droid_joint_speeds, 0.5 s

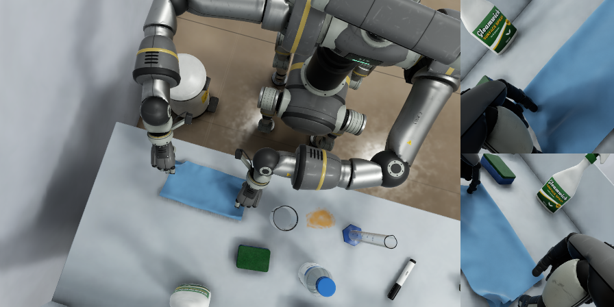R joints -40 95 61 101 95 -49 -5, 616 -424 85, 5 1 -100, 94 33 5, 16, tips 13 19 104, 13 59 105, 5 37 62, -9 34 56, -18 32 50. L joints 105 -6 -92 77 49 -78 77, 643 -198 14, -3 0 -100, -98 18 3, 43, tips 13 -2 105, 13 -78 106, 6 -37 62, -8 -34 55, -18 -33 50. Torso joints 177. Camera 706 -226 1059, -17 -5 -99, -28 96 0

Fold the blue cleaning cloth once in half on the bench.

[0.00, 0.00, 0.00, 0.00, 0.00, 0.00, 0.00, 0.81, 0.000, 0.000, 0.000, 0.000, 0.000, 0.000, 0.000, 0.000, 0.000, 0.000, 0.000, 0.000, 0.000, 0.000, 0.000, 0.00, 0.00, 0.00, 0.00, 0.00, 0.00, 0.00, 0.50, 0.000, -0.012, 0.002, 0.000, 0.015, 0.003, 0.000, 0.000, 0.000, 0.000, 0.000, -0.002, 0.000, 0.000, 0.000, 0.000]
